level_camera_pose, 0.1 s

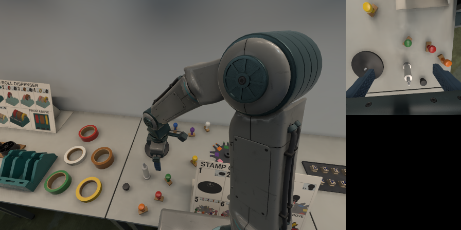R -48 598 361, 1 100 -1, -14 -1 -99, 110. Base. Camera 813, 0 71 70, 100 0 0
R488649340501600499486499401110 B500500500

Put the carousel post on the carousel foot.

R476655341500600500509500400110
